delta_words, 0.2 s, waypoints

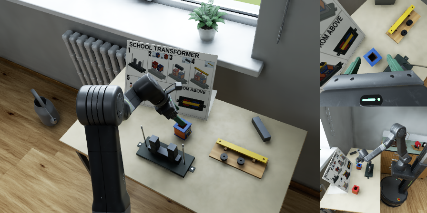R -18 978 754, 47 88 5, 26 -9 -96, 78. Base. Camera 1110, -8 77 64, 100 10 0

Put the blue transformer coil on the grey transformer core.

R right 1 down 3 near 2 ccw 8 tipleft 3
